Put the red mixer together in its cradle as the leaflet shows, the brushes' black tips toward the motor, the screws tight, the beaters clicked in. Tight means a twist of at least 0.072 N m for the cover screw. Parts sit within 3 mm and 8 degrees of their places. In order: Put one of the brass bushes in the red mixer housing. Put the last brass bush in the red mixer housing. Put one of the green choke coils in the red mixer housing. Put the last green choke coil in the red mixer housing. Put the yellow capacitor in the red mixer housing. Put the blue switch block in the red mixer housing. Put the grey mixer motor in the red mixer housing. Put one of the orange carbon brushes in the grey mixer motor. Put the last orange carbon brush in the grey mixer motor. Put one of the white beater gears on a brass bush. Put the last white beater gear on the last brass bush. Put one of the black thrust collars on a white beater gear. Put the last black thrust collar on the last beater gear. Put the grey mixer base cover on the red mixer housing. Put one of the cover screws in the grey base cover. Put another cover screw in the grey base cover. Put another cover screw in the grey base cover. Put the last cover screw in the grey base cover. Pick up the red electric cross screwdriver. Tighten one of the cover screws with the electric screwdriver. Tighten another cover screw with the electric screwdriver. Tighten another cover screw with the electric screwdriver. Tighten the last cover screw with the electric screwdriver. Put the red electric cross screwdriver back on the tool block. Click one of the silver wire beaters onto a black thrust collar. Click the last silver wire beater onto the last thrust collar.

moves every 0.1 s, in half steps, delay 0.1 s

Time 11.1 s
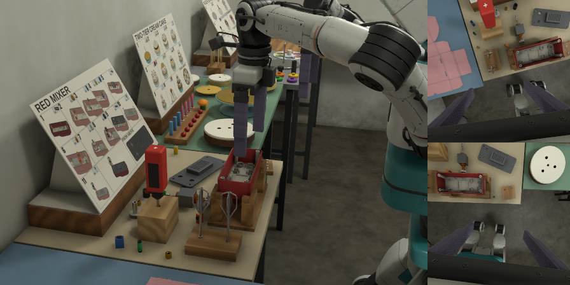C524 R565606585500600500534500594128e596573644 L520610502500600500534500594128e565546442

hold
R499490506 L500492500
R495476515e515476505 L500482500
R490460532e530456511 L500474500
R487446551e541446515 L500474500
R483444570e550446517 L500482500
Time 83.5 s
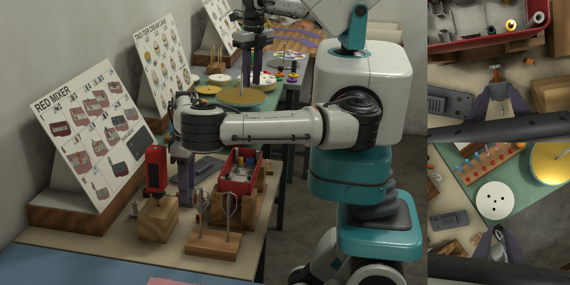C524 R531624648500600500580500560030e594575685 L484673553500600500476500403044e496592480

L500500500500500500490
L500500500500500500490
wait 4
L500480500500494500500
L500456500500486500500
L500428502500466500500
L504414501500444500500e505452495
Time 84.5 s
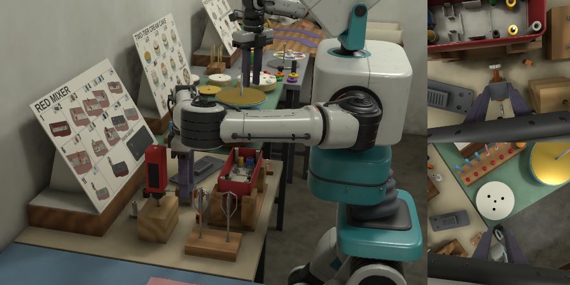C524 R531624648500600500580500560030e594575685 L484665553500600500489500401044e496588479

L506416499500430500500e506450499
L512426498500426500500e506458501
L518434499500426500500e507462497
L526440499500428500500e508462499
L533442500500426500500e509462496
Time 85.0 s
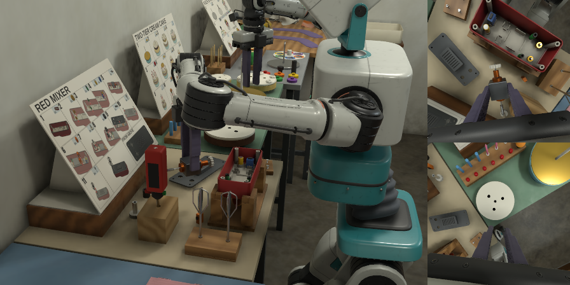C524 R531624648500600500580500560030e594575685 L488646552500600500554501416044e498577478

L540446496500426498500e512460498
R500500500 L552454496500426498500
L566462496500428498500
L584476494500440500500
L597488494500456500500e512468500
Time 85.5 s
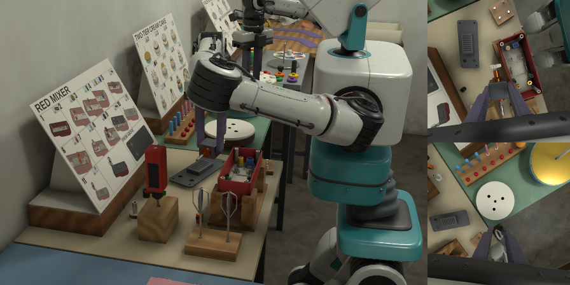C524 R531624648500600500580500560030e594575684 L501635552500600500592501462044e501569476

L586502494500476498500e507478507
L562516496e501492508
L538538499
L520554498500500498500
L508554499
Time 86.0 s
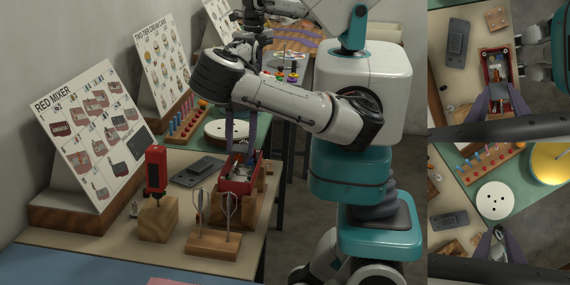C524 R531624648500600500580500560030e594575685 L519643550500600500597500476044e501567478

L502542500
L500522500
hold
L500498500
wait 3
L500500502
L498502502
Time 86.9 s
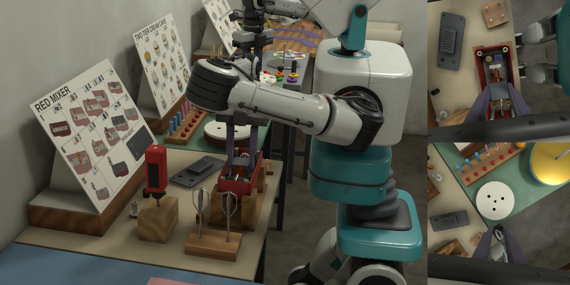C524 R531624648500600500580500560030e594575684 L519649550500600500597500476044e500570479

L500504500
L500506500
L500508500
L500508500
L500508500
